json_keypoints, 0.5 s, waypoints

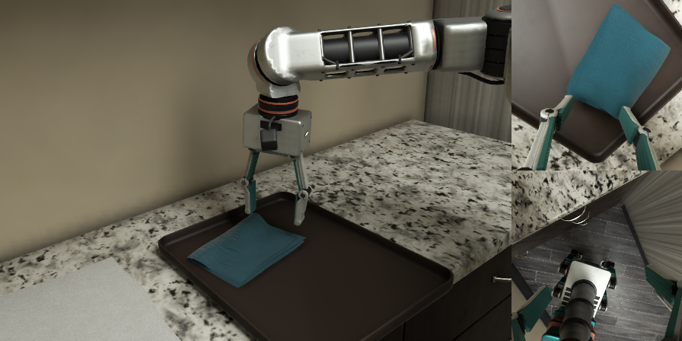R 418 29 1159, 0 0 -100, 51 -86 0, 144. L 420 623 978, 5 7 -100, 26 96 8, 78. Camera -339 528 1376, 91 15 -39, 14 -99 -5
{"right": {"points": [417.9, 28.6, 1278.7, 375.9, 99.1, 1158.8, 459.8, -41.6, 1158.6]}, "left": {"points": [413.7, 614.4, 1098.0, 432.3, 670.5, 982.6, 407.2, 575.9, 974.3]}}

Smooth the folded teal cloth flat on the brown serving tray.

{"right": {"points": [417.9, 28.5, 1278.6, 375.9, 99.1, 1158.7, 459.9, -41.8, 1158.6]}, "left": {"points": [424.4, 612.4, 1096.5, 459.5, 663.6, 983.4, 414.3, 580.6, 971.8]}}
